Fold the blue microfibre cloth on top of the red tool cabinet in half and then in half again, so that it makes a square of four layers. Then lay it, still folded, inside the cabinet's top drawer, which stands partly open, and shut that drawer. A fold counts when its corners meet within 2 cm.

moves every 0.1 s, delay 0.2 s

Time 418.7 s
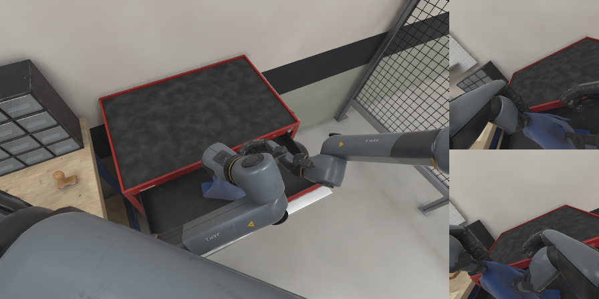C558 R515653333412544483481500598050t517514624i527580625m506580625r484580621e595563280 L497643324496598517573515434000t517464624i524447626m506447625r487452621e443625255

R489506498t500505500i500499500m500499500r500496500
R486507497t501512499i500495500m500497500
R486507498t500501500i500499500m500499500
R486507498t500507499i500495500m500497500
R487507498t500495500i500499500
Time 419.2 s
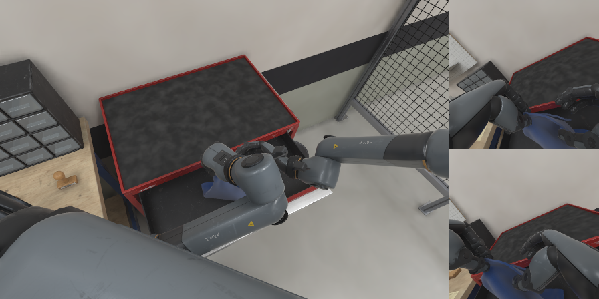C558 R512655332412544483481500598043t517519624i526578625m506579625r485577621e593566281 L497643324496598517573515434000t517464624i524447626m506447625r487452621e443625255

R487507498
R487508497t500495500i500501500
R488507498i500501500
R490505499
hold
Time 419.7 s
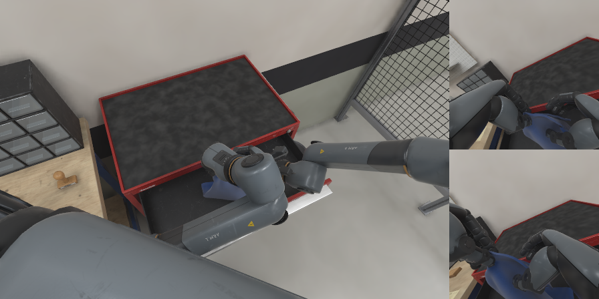C558 R504659331412544483481500598041t517518623i526575625m506576625r485576621e590571281 L497643324496598517573515434000t517464624i524447626m506447625r487452621e443625255

hold
hold
R500500499
hold
hold
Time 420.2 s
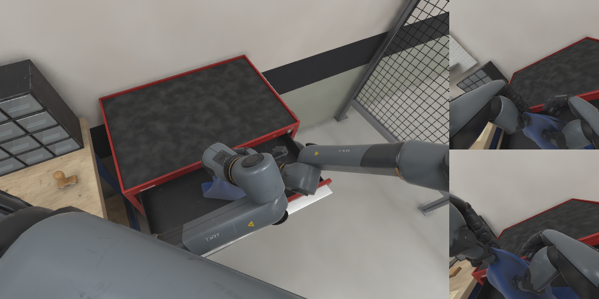C558 R502660331412544483481500598042t517517623i526576625m506576625r485576621e588573281 L497643324496598517573515434000t517464624i524447626m506447625r487452621e443625255

hold
hold
hold
hold
hold
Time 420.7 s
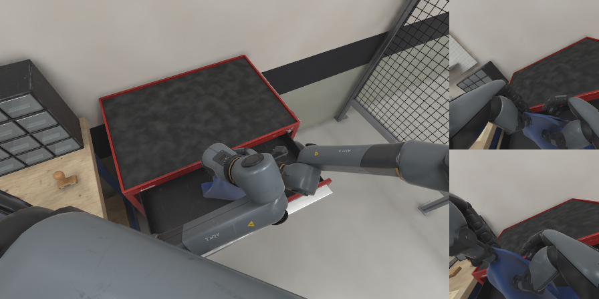C558 R502661330412544483481500598042t517517623i526576625m506576625r485576621e589573281 L497643324496598517573515434000t517464624i524447626m506447625r487452621e443625255

hold
hold
hold
R500501501499500500500t500505500i499494500m500495500r501494500
R500502502t500511500i499489500m500489500r501489500
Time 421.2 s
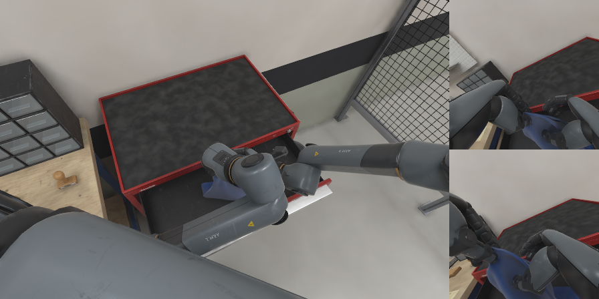C558 R502661330412544483481500598042t517517623i526576625m506576625r485576621e589573281 L497643324496598517573515434000t517464624i524447626m506447625r487452621e443625255

R499503503t500508499i500495499m500498499r501494500
R499504504t502521495i499489497m500494498r500495500
R499504505t503532488i499483494m500491497r500496500
R499505505t503530488i499482495
R500507504t502519492m500492498r500496500
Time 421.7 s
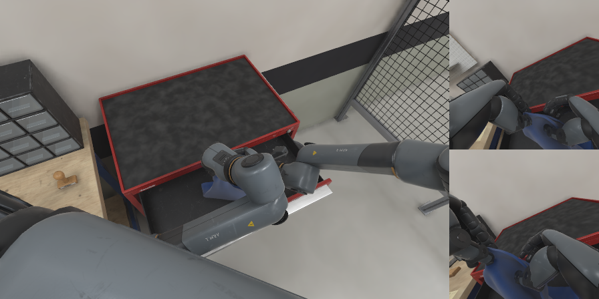C558 R501662332412544483481501598023t517529622i525567624m506570624r486568621e587574282 L497643324496598517573515434000t517464624i524447626m506447625r487452621e443625255

R501507504t502514495i499489497m500495499r500496500
R501507503t501509497i499492498m500497500r500495500
R502506501t500504500i499494499r500495500
R502505500t500501500i500495499m500498500
R502503501500501500500t500498501i500497500m500499501r500497500
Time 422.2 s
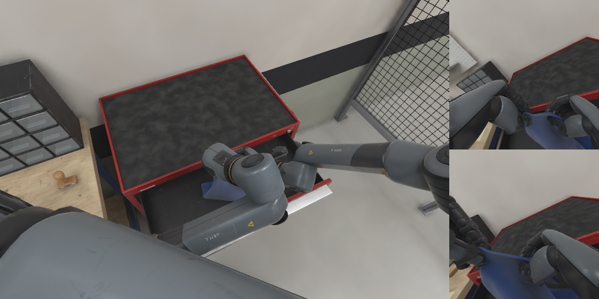C558 R501665334412543483481500598002t518543619i525560623m506561623r486561621e584576282 L497643324496598517573515434000t517464624i524447626m506447625r487452621e443625255

Rt500498501i500499500
R501501500t499497501
Rt499498501r500499499
Rt499498501i500501500
Ri500501501r500499500
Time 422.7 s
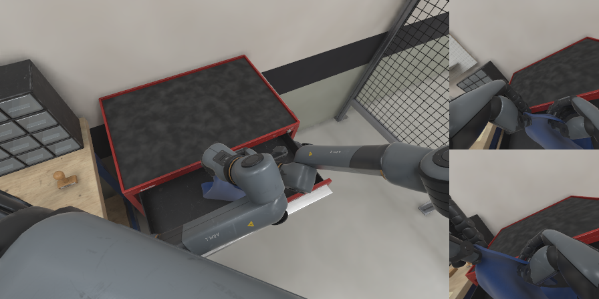C558 R502666334411543483482500598006t518537622i525559624m506560624r487557621e583577282 L497643324495598517573515434000t517464624i524447626m506447625r487452621e443625255

Rt500499501
Rt500499500
Rr500499500
hold
Rr500499500
hold
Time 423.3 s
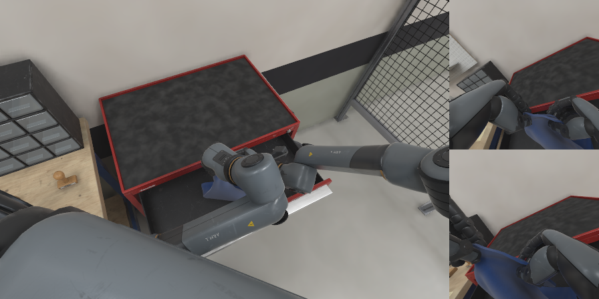C558 R502666334411543483482500598009t517534623i525560625m506560624r487555621e583577282 L497643324496598517573515434000t517463624i524447626m506447625r487452621e443625255

hold
Rt500498501i500501500m500501501r500502500
Rt500495501i500505500m500505501r499508500
Rt500492500i501508500m500508500r499508499
Rt500493500i501508500m500507500r499511500
Rt500495500r499508500
Ri500502500
hold
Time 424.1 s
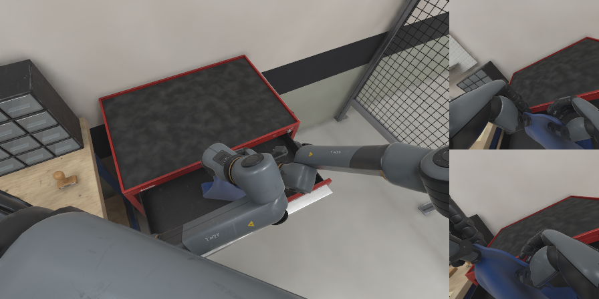C558 R502666334411543483482500598023t517527623i525567625m506567624r486563621e584577282 L497643324496598517573515434000t517463624i524447626m506447625r487452621e443625255

hold
hold
hold
hold
hold
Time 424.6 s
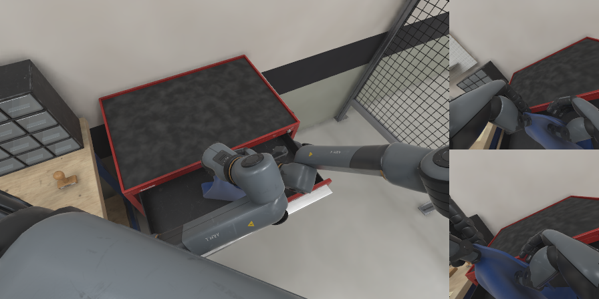C558 R502666334411543483482500598027t517525624i525569625m506568625r485569621e583577282 L497643324496598517573515434000t517463624i524447626m506447625r487452621e443625255

R500501500
R500503501501499499500
R500506501
R500508502500500500500
R501510503
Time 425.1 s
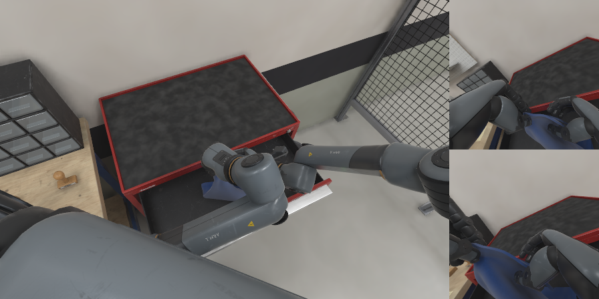C558 R502667334412544483481500598027t517525624i525569625m506568625r485569621e583578282 L497643324496598517573515434000t517463624i524447626m506447625r487452621e443625255

R503510503
R503509503
R502507503
R502504502
hold
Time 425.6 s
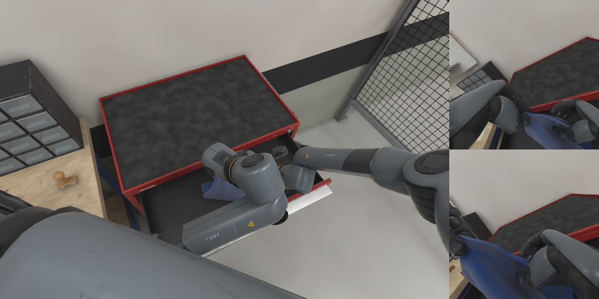C558 R503672336412544483481500598027t517525624i525569625m506568625r485569621e579582282 L497643324496598517573515434000t517463624i524447626m506447625r487452621e443625255

hold
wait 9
R498501499t500505500i500497500m500496500r500496500
R496501499t500506500i500495500m500495500r500495500
R495501499m500495500
R496501499t500505500i500495500m500495500r500495500
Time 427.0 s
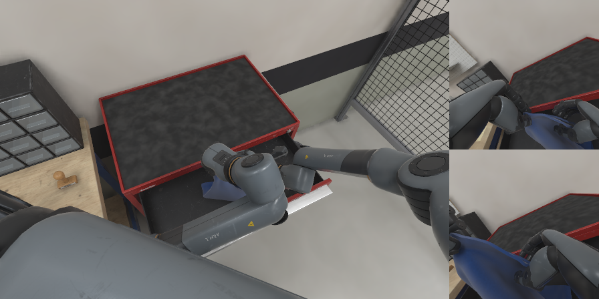C558 R503673336412544483481500598026t517526624i525568625m506568625r486568621e578583282 L497643324496598517573515434000t517463624i524447626m506447625r487452621e443625255

Rt500504500i500495500m500495500r500495500
R499500500t500504500i500495500m500495500r500495500
Rt500504500i500495500m500495500r500495500
Rt500505500i500495500m500495500r500495500
Rt500505500i500495500m500494500r500495500
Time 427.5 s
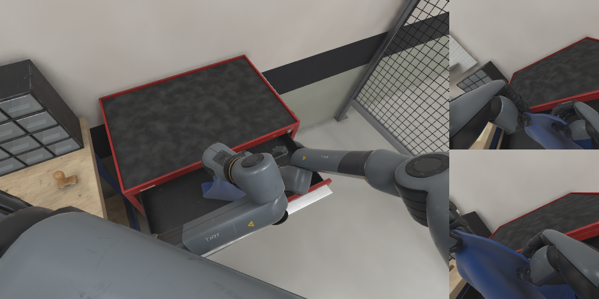C558 R501673336412544483481500598010t517534624i525560625m506559625r486560621e578583282 L497643324496598517573515434000t517463624i524447626m506447625r487452621e443625255

Rt500505500i499494500m500494500r500495500
Rt500506499i499494499m500494499r500495500
Rt500503499i499492499m500493499r500495500
Rt501508498i500495498m500496498r500495500
Rt502517495i499491497m500494497
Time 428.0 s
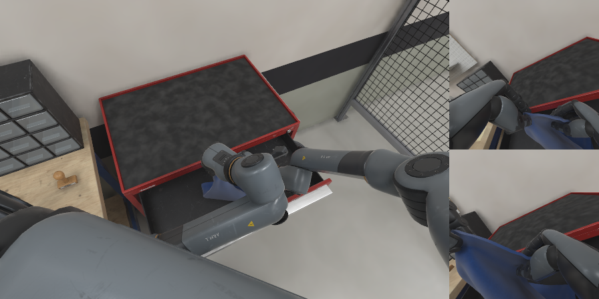C558 R501673336412544483481500598002t517536625i524555626m506554626r487553621e578583282 L497643324496598517573515434000t517463624i524447626m506447625r487452621e443625255

Rt503525491i499488495m500493496
Rt503527490i499485494m500492496
hold
hold
Rm500491495
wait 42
R505497503500500498500
R510494507501499497500 L500499501501501499500
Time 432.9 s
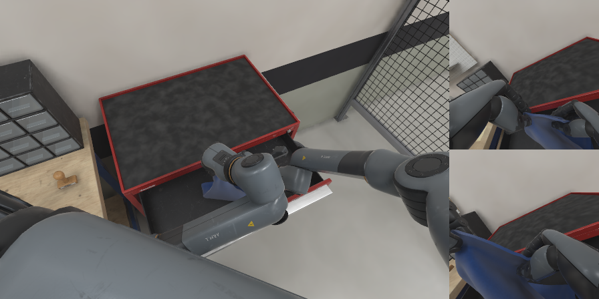C558 R501673336412544483481500598000t516537625i524554626m506553626r487548621e578583282 L497643324496598517573515434000t516463624i524447626m506447625r487452621e443625255

R514491509501499496500 L501498502502502498500
R517488508501498495500 L501498502502502498500
R521486507501498494500 L501497503501502498500
R523484505501498493500 L502496503501502498500
R523482503501498493500 L503495504502502498500
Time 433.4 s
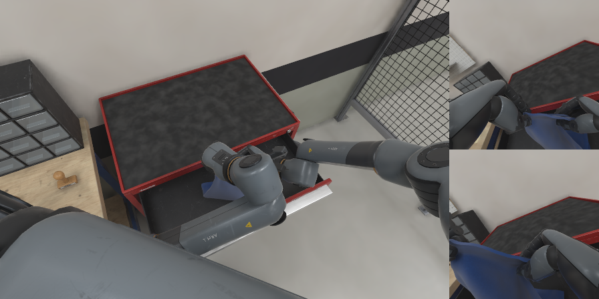C558 R507670339415549482480500598000t516537625i524554625m506553626r487548621e580577284 L497642325498598519572514432000t516463624i524447626m506447625r487452621e442625255

R521481503502498493500 L503494505502502497500
R519480504502498493500 L503493506502503497500
R518479504502498492500 L503493506502504498500
R517477505502498492500 L504492507502505497500
R515476506501499492500 L504490507502505497500
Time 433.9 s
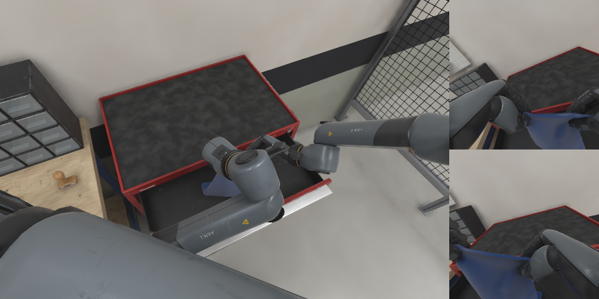C558 R519660341423561482477500597000t516537625i524554625m506553626r487548621e587562285 L499640327503598522570513430000t516464624i524447626m506447625r487452621e441625256

R514476507501499492500 L505489507501505498500
R514476507502499493500 L505489508501504498500
R514476507502498493500 L506488509502504497500
R513475507502498493500 L507487510502505497500
R513475508502499492500 L507486510501505498500e501498512
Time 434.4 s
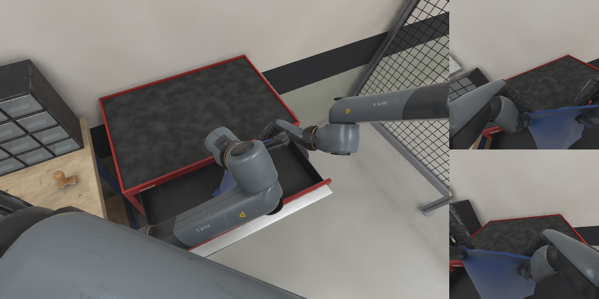C558 R527648345433572483475500597000t516537625i524554625m506553626r487548621e589545286 L502634331510597524564512424000t517464624i524447626m506447625r487452621e441625259

R512475508502499492500 L507485509501505498500e502498513
R512475508502499492500 L509484510502505497500
R513476508502500493500 L510483511502505497500
R513476509503500493500 L511482511501505498500
R514476509504500493500 L513482510501504498500
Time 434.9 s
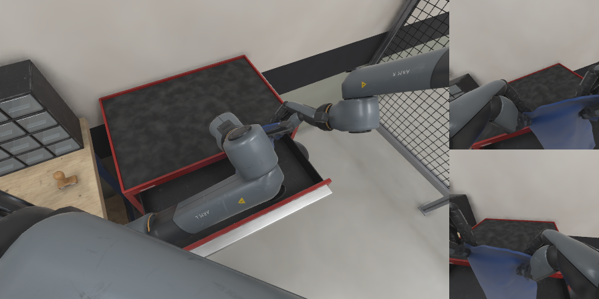C558 R535635349444582485473499596000t516537625i524554625m506553626r487548621e586528284 L506627337517595526557512419000t516463624i524447626m506448624r487452621e442624265

R514477509503500494500 L513482510501504498500
R514477509503500495500 L513481510501504498500
R514477509503500494500 L513481510501504498500
R514477508504501494500 L513480511501504498500
R513477508504501494500 L513479511501504498500
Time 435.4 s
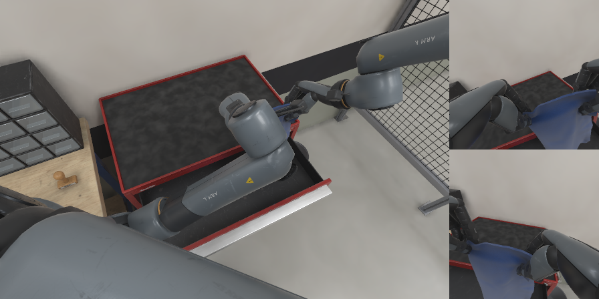C558 R542622354454588491473496596000t516537624i524554625m506553626r487548621e582516281 L513617343523594526551511415000t517463624i524447626m506448624r487452621e448623272

R513477508503501494500 L512478510502504498500e511494518
R512477508503501495500 L511478509502504499500
R511477508503502496500 L510478509501504499500
R510479507503502497500 L510479509500504498500
R508481505503501497500 L508481508501504499500
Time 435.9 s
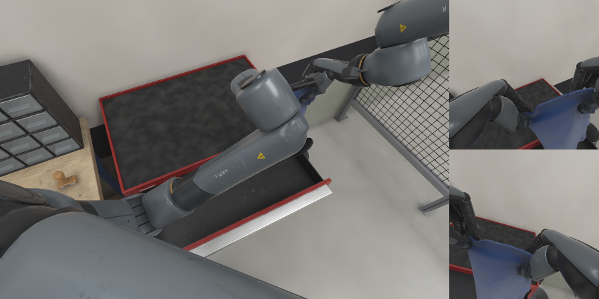C558 R550610359464593498475493596000t516537624i524554625m506553626r487548621e578506277 L520605349528592526545512411000t517463624i524447626m506448624r487452621e456620281

R508483504502501498500 L507483506501503499500
R506485504502501498500 L506485505501502499500
R505488503502501498500 L504488504501502499500
R504490503 L503490504
R502494501501501499500 L502494502500501500500
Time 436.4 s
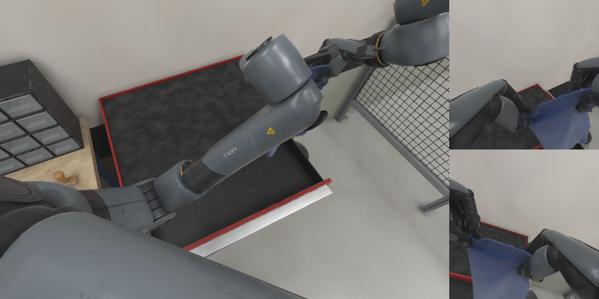C558 R555600362468595503477489597000t516537624i524554625m506553626r487548621e576500274 L525595353531592525539512409000t517463624i524447626m506448624r487452621e462617287

hold
R500500500500500500500
hold
hold
hold
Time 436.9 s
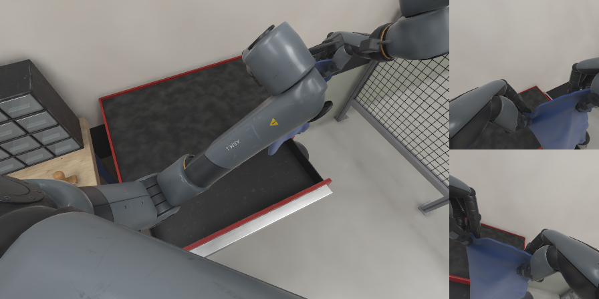C558 R556597363470595505478488597000t516537624i524554626m506553626r487548621e576499272 L526593354532591525538512408000t517463624i524447626m506448624r487452621e464616289

hold
hold
hold
hold
hold
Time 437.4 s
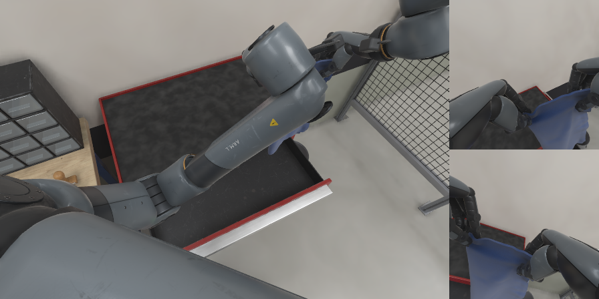C558 R556597363469595505478488597000t516537624i524554626m506553626r487548621e576499272 L526593354532591525538512408000t517463624i524447626m506448624r487452621e464616289

hold
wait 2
R499500499504501501500 L499499501
R498499499507502501500 L499498502500501499500
R499499499508502501500 L499497502
R498500499508501501500 L499497501500501500500
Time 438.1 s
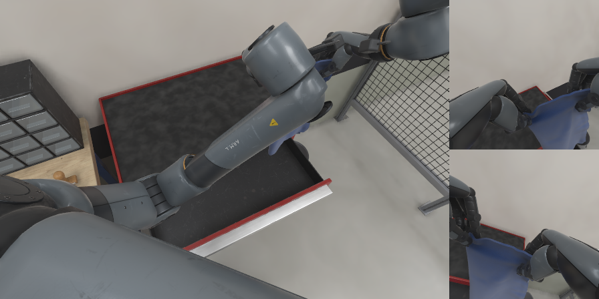C558 R556597363469595507478486597000t516537624i524554626m506553626r487548621e578499272 L526593354532591525538512408000t517463624i524447626m506448624r487452621e464616289

R497501499508501502500 L499497501499501500500e495497506
R498499499508502502500 L499498502499501499500e492496509
R498499499508502501500 L498498503500501499500e492497508
R497500499508502501500 L498497502e493498508
R496501499508501502500 L499497502500502500500e493497508
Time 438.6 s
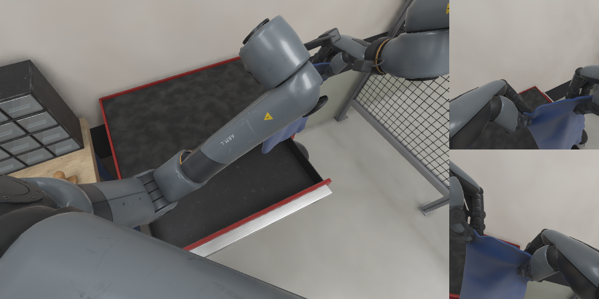C558 R554597363467592522482471594000t516538624i524554626m506553626r487548621e594505266 L525592355534591524536511407000t517463624i524447626m506448624r487452621e462615291

R498500499508501502500 L499498502e493497507
R499499499508502501500 L499498502500501499500e493497507
R499499500508502501500 L499498502500501499500e493497506
R497500500508501501500 L498499502e495497504
R498500501509502501500 L497499503499501500500
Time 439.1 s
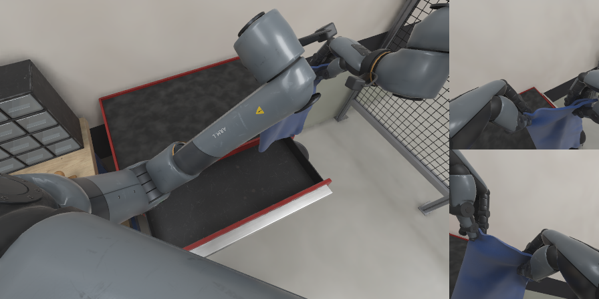C558 R553597364467587537486457589000t516538624i524554626m506554626r487548621e611522259 L525590356535591523534510407000t517463624i524447626m506448624r487452621e458613295

R497500505507502501500e512536492 L495499508499502499500
R495499509504502501500e503525502 L492498513499503499500
R489500514503501501500e498519508 L489498518499503500500
R486500519503501500500e495522513 L485498523499504500500
R482500521503501500500e492523517 L483499526499504500500
